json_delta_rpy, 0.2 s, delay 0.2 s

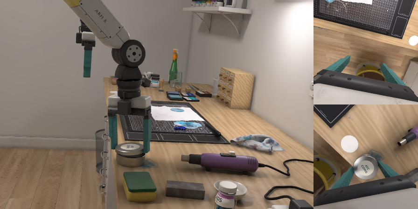R 724 -186 798, 9 -5 -99, 87 -48 10, 88. L 589 197 941, 0 0 -100, 0 -100 0, 110. Camera 607 -1162 1158, 18 96 -23, 98 -16 9

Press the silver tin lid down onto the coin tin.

{"right": {"position": {"x": 1.9, "y": -0.5, "z": -1.8}, "grip": 0.60}}
